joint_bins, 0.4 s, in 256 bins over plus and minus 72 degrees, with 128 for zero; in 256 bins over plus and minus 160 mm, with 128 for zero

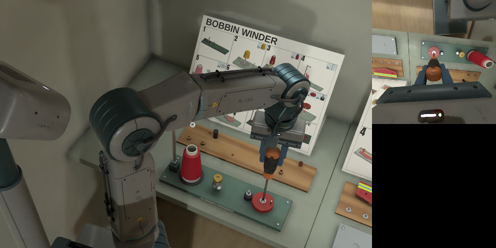R joints 58 -6 16 112 2 74 135, 322 -224 202, 0 0 -100, -4 100 0, 31. Torso joints 356. Base. Camera -419 -249 1046, 66 21 -72, 31 -95 1

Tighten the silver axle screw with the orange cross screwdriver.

125 127 125 127 128 129 95 50 128 128 128 128
